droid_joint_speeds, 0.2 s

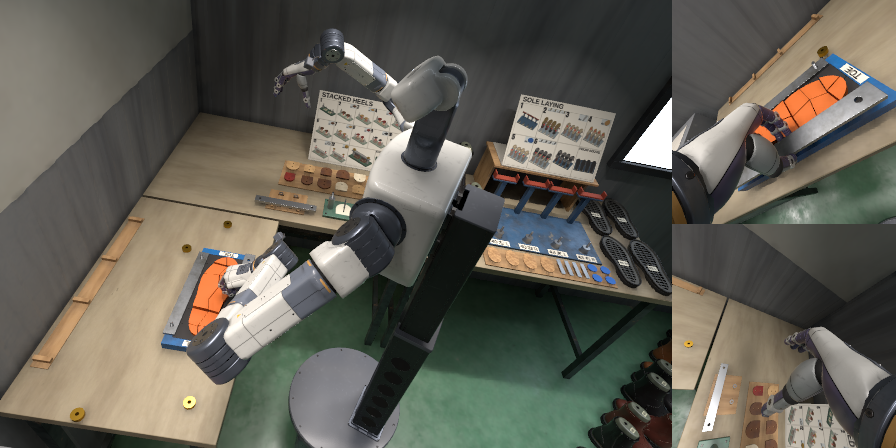R joints 72 62 -43 112 -112 94 -141, 538 -317 432, 0 0 -100, 100 0 0, 96, tips 15 -12 123, 21 106 124, 4 106 125, -13 107 122, -28 104 102. L joints 41 47 -90 127 4 -94 105, 393 178 66, 4 4 -100, -94 -35 -5, 27, tips 15 -25 124, 24 -67 125, 6 -67 126, -10 -43 56, -22 -42 51. Torso joints 816. Camera -39 786 1066, 22 -70 -68, -89 -43 16

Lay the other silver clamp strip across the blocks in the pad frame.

[0.00, 0.00, 0.00, 0.00, 0.00, 0.00, 0.00, 0.00, 0.000, 0.000, 0.000, 0.000, 0.000, 0.000, 0.000, 0.000, 0.000, 0.000, 0.000, 0.000, 0.000, 0.000, 0.000, -0.02, -0.01, 0.00, -0.03, -0.01, -0.01, 0.03, 0.87, 0.000, 0.000, 0.000, 0.000, 0.000, 0.000, 0.000, 0.000, 0.000, 0.000, 0.000, 0.000, 0.000, 0.000, 0.000, 0.000]
